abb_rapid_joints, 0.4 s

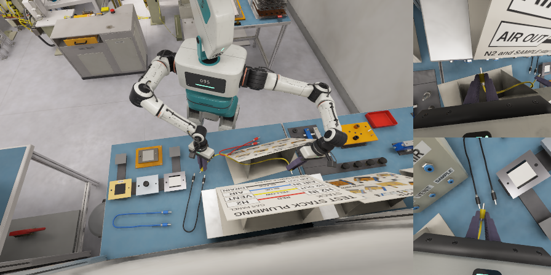R joints 106 -1 -119 93 87 -54 114, 466 76 62, 29 13 -95, -28 -94 -21, 14. L joints 132 100 -118 97 102 -90 30, 382 506 170, 25 -28 -93, 45 -81 37, 14. Torso joints 366. Base. Camera 777 197 1060, -44 -14 -89, -28 96 -1
T_ROB_R: MoveAbsJ [106.1,-0.8,-119.0,92.8,87.0,-53.8,113.6], vmax, fine, tool0;
T_ROB_R: g_MoveTo 14.2;
T_ROB_L: MoveAbsJ [131.6,100.4,-117.5,97.4,101.5,-89.9,30.0], vmax, fine, tool0;
T_ROB_L: g_MoveTo 14.4;
Set_torso [365.9];
Set_base [0.0,0.0,0.0];

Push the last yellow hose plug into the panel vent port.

T_ROB_R: MoveAbsJ [103.6,2.8,-117.2,91.4,85.6,-47.3,101.4], vmax, fine, tool0;
T_ROB_R: g_MoveTo 0.4;
T_ROB_L: MoveAbsJ [131.6,100.3,-117.5,97.3,101.6,-90.0,29.8], vmax, fine, tool0;
T_ROB_L: g_MoveTo 0.0;
